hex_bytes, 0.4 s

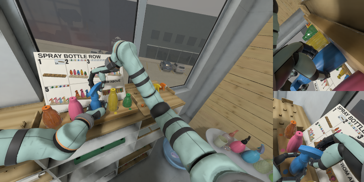R -147 239 351, -11 97 -23, -93 -2 37, 29, tips 13 19 104, 18 61 106, 4 60 105. L -150 326 334, -47 17 87, -88 0 -48, 41, tips 13 -11 104, 17 -67 105, 3 -62 105. Base. Head -31 19. Camera 415, 8 55 83, 99 -15 0

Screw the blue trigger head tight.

8118057B08008008009858008008008007EF800800800800800800800800800800ABC800800800800800800800800800800800800800800
